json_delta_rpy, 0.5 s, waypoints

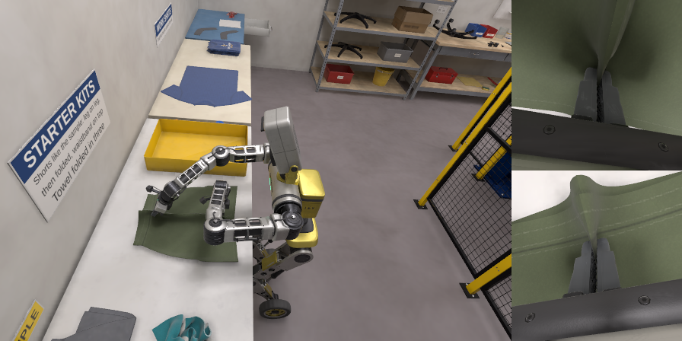R 657 1 853, 50 -1 -87, -3 -100 -1, 4. L 336 -4 833, 0 6 -100, -3 -100 -6, 3. Base. Camera 314 882 2010, -10 -72 -68, -99 4 11

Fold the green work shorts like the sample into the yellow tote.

{"right": {"position": {"x": 0.1, "y": -0.1, "z": 0.1}, "grip": 0.01}, "left": {"position": {"x": 0.7, "y": 2.7, "z": 26.8}, "rotation": {"roll": -3.1, "pitch": 0.4, "yaw": 0.0}, "grip": 0.04}, "base": {"forward": -0.1, "left": 0.0, "turn_left": 0.0}}
